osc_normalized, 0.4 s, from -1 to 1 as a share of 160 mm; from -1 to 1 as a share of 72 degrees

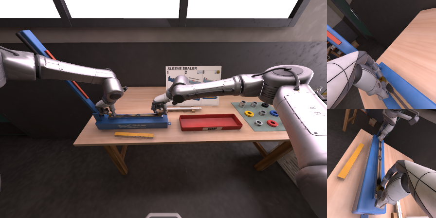R 637 23 90, 0 -1 -100, 31 95 -1, 3, tips 17 37 122, 19 65 123, 7 47 72, -11 44 64. L 624 324 90, 1 -1 -100, -31 -95 1, 3, tips 17 -37 122, 18 -65 123, 7 -47 71, -11 -45 63. Base. Head 0 40. Camera 142 1 548, 76 0 -65, 0 -100 0

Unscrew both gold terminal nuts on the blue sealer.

[0.000, 0.003, 0.002, -0.001, 0.005, 0.552, 1.00, -0.003, -0.007, 0.000, 0.000, 0.000, 0.000, 0.000, 0.007, -0.017, 0.000, 0.005, -0.011, 0.003, -0.008, 0.003, 0.000, 0.001, 0.557, 1.00, 0.000, 0.001, -0.006, 0.000, 0.000, 0.000, 0.000, -0.006, -0.017, 0.000, -0.005, -0.012, 0.000, 0.000, 0.000, 0.000, 0.000]
